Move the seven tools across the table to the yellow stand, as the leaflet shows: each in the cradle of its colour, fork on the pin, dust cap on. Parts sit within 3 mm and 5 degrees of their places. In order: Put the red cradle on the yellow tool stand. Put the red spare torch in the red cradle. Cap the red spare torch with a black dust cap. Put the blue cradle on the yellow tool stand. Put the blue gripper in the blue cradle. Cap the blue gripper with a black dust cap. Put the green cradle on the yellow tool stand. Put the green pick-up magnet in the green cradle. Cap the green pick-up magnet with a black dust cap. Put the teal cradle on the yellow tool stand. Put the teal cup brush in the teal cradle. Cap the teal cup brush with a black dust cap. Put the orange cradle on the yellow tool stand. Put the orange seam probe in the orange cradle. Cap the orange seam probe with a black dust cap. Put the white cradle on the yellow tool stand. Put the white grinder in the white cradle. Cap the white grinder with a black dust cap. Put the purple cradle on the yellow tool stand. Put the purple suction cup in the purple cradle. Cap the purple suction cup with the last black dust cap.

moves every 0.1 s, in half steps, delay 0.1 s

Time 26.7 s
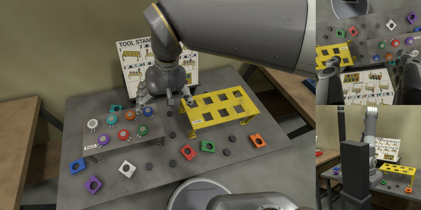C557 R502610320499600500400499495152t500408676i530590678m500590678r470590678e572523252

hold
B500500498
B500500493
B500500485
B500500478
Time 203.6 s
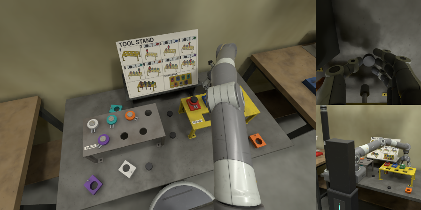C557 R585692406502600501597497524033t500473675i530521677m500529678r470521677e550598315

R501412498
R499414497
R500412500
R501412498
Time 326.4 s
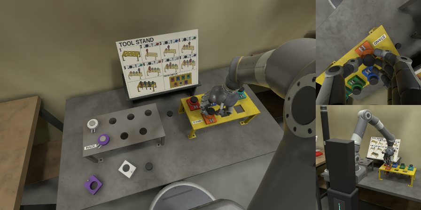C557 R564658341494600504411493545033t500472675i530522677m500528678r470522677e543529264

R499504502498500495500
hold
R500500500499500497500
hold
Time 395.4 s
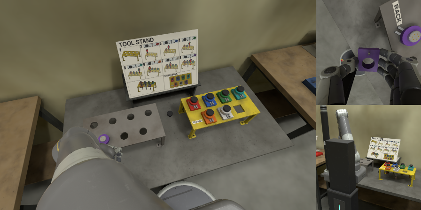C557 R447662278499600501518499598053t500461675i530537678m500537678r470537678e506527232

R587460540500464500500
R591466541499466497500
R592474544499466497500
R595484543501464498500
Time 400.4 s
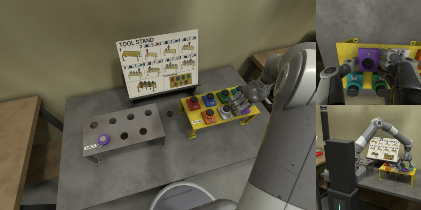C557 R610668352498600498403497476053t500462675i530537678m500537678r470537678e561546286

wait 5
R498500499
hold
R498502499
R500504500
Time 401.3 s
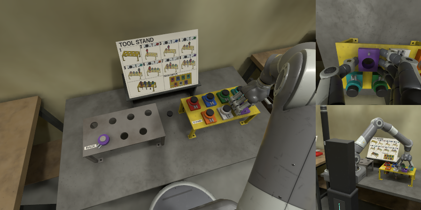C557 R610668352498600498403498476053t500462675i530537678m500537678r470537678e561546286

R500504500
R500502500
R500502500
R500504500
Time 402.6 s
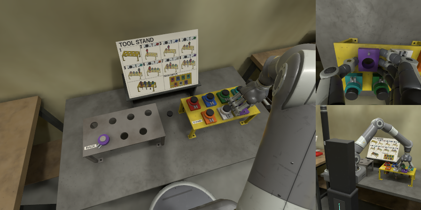C557 R610670352498600498403497476053t500461676i530537678m500537678r470537678e561547287

Rt500499500i500502500m500502500r500502500
Rt500497500i500503500m500503500r500503500
hold
hold
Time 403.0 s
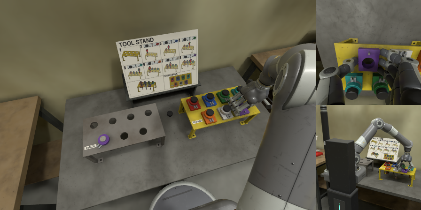C557 R610670352498600499403497476058t500459676i530540678m500540678r470540678e561547286

hold
Rt500499500
Rt500499500
Ri500501500
hold
R498494499
R498488499
R500478500
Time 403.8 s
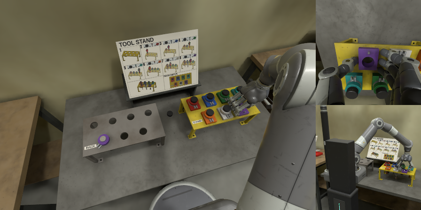C557 R610669352498600499403498476060t500458676i530541678m500540678r470540678e561547286

R500470500
R501460498
R501452498
R496448498
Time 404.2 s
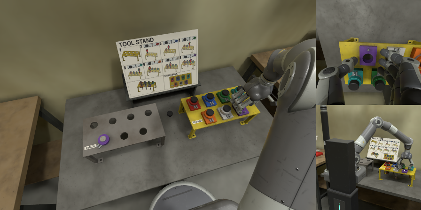C557 R610661352498600499403498476060t500457676i530541678m500540678r470540678e560544283

R484452497498502499500
R448466489498510499500
R412482482500520500500
R398492480500526500500
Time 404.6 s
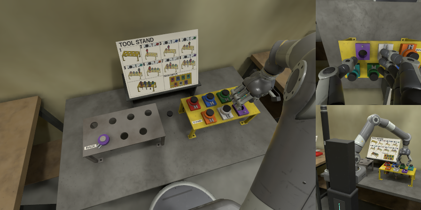C557 R605653351498600498402498479060t500457676i530541678m500540678r470540678e556539278

R397496477498528499500
R400500474497530501500
R399500472499532502500
R397502471500530500500e452480464
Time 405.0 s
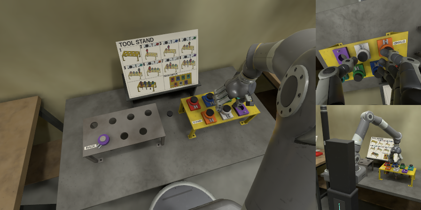C557 R579652345498600499400498504060t500457676i530541678m500540678r470540678e545532269

R396504473498530499500
R395504476497530501500
R397500475497530501500
R399498472500530500500
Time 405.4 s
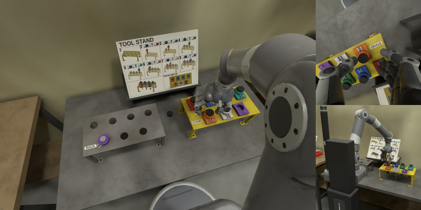C557 R555652339498600499404499528060t500457676i530541678m500540678r470540678e536528261

R395498470500532500500
R394496472499532502500
R397496475499530502500
R400498474498530499500
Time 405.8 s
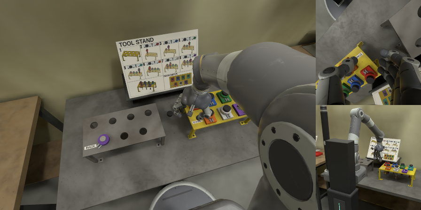C557 R535652333498600500412499548060t500457676i530541678m500540678r470540678e530525253

R399498472498530499500
R397498475499530502500
R398498478499530502500
R398502478500532500500e462506488
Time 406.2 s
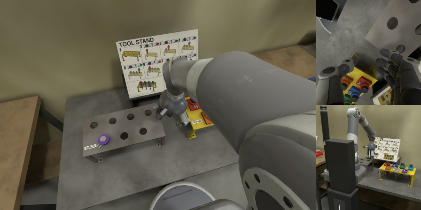C557 R509651327499600500428499569060t500457676i530541678m500540678r470540678e525524248

R399506476500532500500
R399502476499530502500
R403500478499530502500
R401498477500530500500
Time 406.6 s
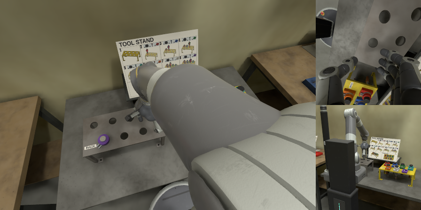C557 R486652321499600499447500585060t500457676i530541678m500540678r470540678e516526246

R397498475500530500500
R397498477500530500500
R396498479500530500500
R395498476502524501500e446520488
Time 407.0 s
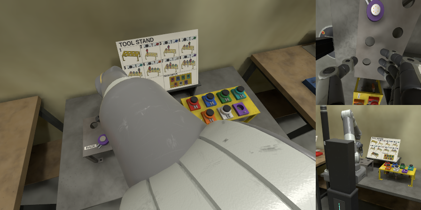C557 R466651317500600500466500594060t500457676i530541678m500540678r470540678e507529245

R398502474501518503500
R411512475
R427522482
R446526488
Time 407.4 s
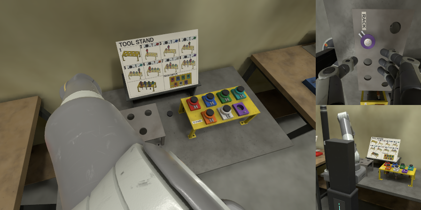C557 R442653311500600500479500598060t500457676i530541678m500540678r470540678e495534243

R465522489
R485510496
R498502499500500500500
hold
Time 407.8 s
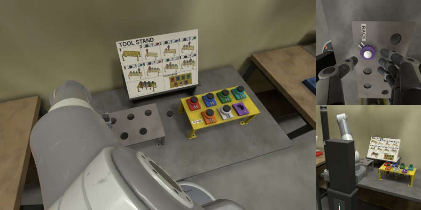C557 R435657309500600500479500598060t500457676i530541678m500540678r470540678e490538244

R500500500
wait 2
R501504498t500497500i500502500m500503500r500503500
R501510498
R501518498502502501500i500502500
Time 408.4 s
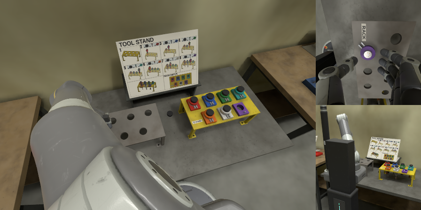C557 R435658309500600500479500598062t500457676i530542678m500541678r470542678e490538244

R502522496
R500524496
R499524497
R500522500
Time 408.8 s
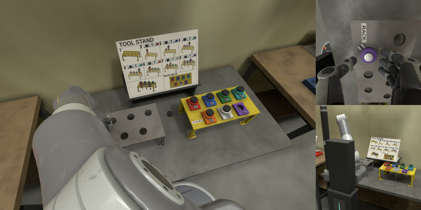C557 R435662308499600501480499598065t500455676i530543678m500543678r470543678e488539244

R500518500
R500512500
R500508500
R500506500
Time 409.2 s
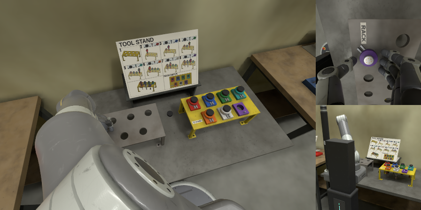C557 R435666308499600501480499598065t500455676i530543678m500543678r470543678e487541245

hold
hold
Rt500504500i500496500m500496500r500496500
Rt500512500i500488500m500488500r500488500
Ri500488500m500488500r500488500
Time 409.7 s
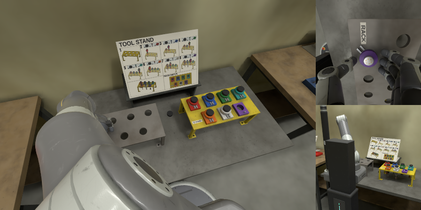C557 R435667308499600501480499598064t500455676i530543678m500543678r470543678e486541245

Rt500512500i500488500m500488500r500488500
Rt500512500i500488500m500492500r500488500
Rt500503499i500499499m500498499r500499499
Rt500510497i500499499m500493498r500498499
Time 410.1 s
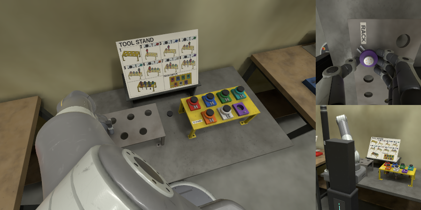C557 R435667308499600501480499598045t500465676i530529678m500533679r470529678e486541245

Rt500516494i500495497m500489496r500497497
Rt500518494i500493498m500488497r500494498
Rt500519494i500491498m500485497r500493498
hold
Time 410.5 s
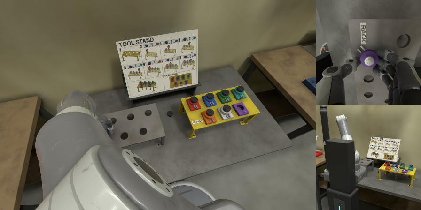C557 R435667308499600501480499598043t500468675i530529677m500534678r470524676e486541245

hold
Rr500499500
R499498502
R500494500t500519494i500490497m500483496r500499500
R500486500502500501500
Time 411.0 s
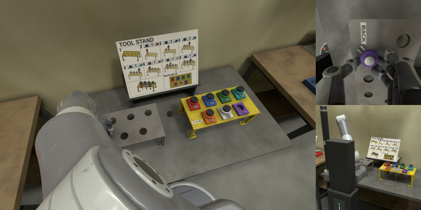C557 R435667308499600501480499598043t500468675i530529678m500534678r470521675e486541245

R501474498
R503462499504500502500
R500452500
R500440500e519484482
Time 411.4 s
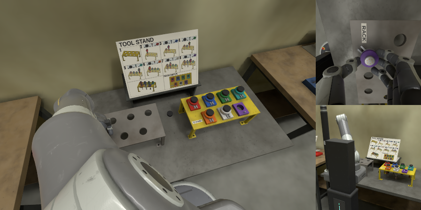C557 R435662308499600503480497598043t500469675i530529678m500535679r470520675e489538243

R499426502
R499418502
R499410502
R499408502
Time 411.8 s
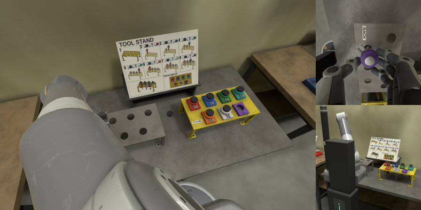C557 R435646308498600503480497598043t500469675i530529678m500535679r470520675e494534239

R500422500
R504438500
R531448509
R564456519
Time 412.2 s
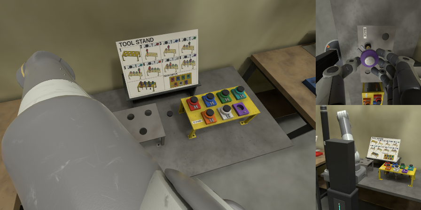C557 R435631308498600503480497598043t500469675i530529678m500535679r470520675e500530237

R590474524497494501500
R598492525497488501500
R599498528500484500500
R600496526501482498500
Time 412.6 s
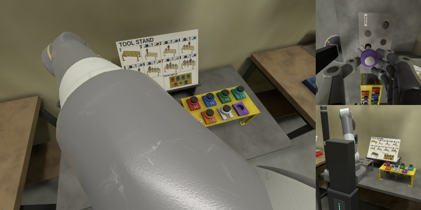C557 R453624313498600502476497597043t500469675i530529678m500535679r470520675e512525237

R605496524501484498500
R606498526500484500500
R602498526500482500500
R599498528500482500500
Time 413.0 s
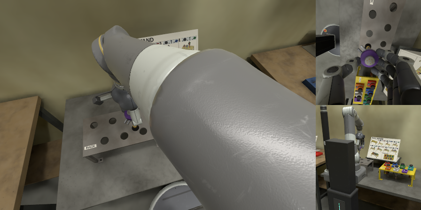C557 R476623319497600503463497593043t500469675i530529678m500535679r470520675e523522236

R599498528499484497500
R601500528499484497500
R602500526500482500500m500482495
R604498527500482500500
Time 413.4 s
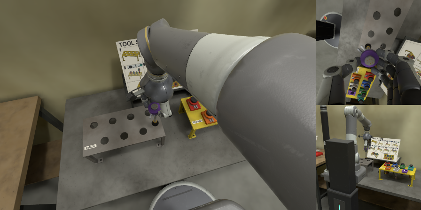C557 R499624325497600502450497587043t500469675i530529678m500535679r470520675e530521236

R606498528501484498500e505500509
R603500529501484498500
R601496528500482500500
R606494528500482500500
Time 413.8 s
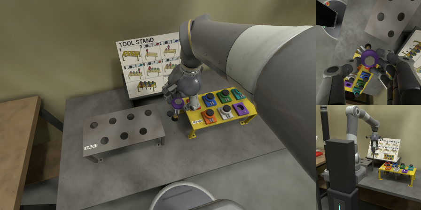C557 R522624332497600502439497579043t500469675i530529678m500535679r470520675e532521238

R606496526501484498500
R603498525501484498500
R602498526501482498500
R602498526501482498500
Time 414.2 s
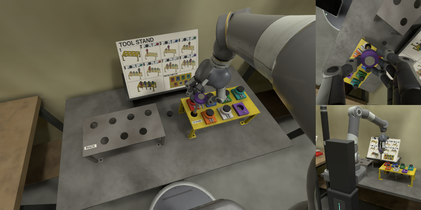C557 R543623337497600501430497571043t500469675i530529678m500535678r470520675e533522245

R602498526500484500500
R600498526500484500500
R601498528501482498500e511522555
R603496529501482498500
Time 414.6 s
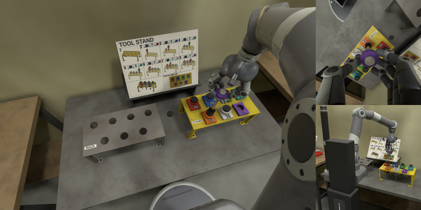C557 R568623344496600500420497560043t500469675i530529678m500535678r470520675e535525256

R601496528503486499500
R604496527503490499500
R603496525500494500500
R599502523
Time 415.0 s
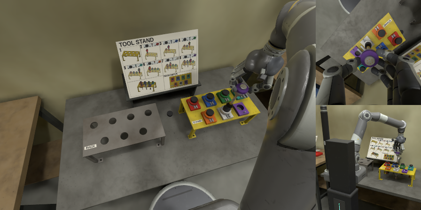C557 R592623350497600501414497550043t500469675i530529678m500535678r470520675e542532269

R580520517
R554534510e522528535
R526538505
R506534502
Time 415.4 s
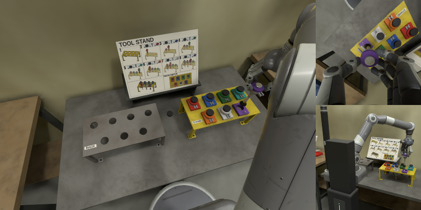C557 R610627354496600500413497550043t500469675i530529678m500535678r470520675e550539280

R499518497
R499504497
hold
hold
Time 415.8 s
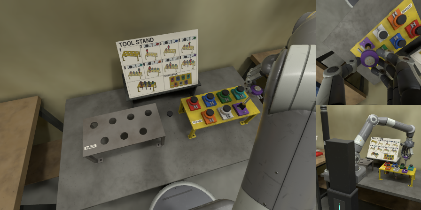C557 R611632354496600500413497550043t500469675i530529678m500535678r470520675e550540281

hold
hold
R498496499
hold
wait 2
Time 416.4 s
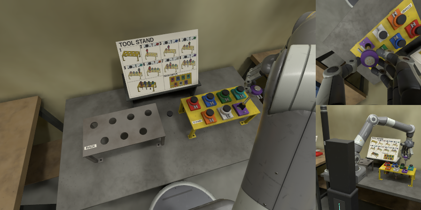C557 R610632354497600500413497550043t500469675i530529678m500535678r470520675e550540281

R500502500
R502504501502502501500
R502506501
R502506501502502501500
R502508501
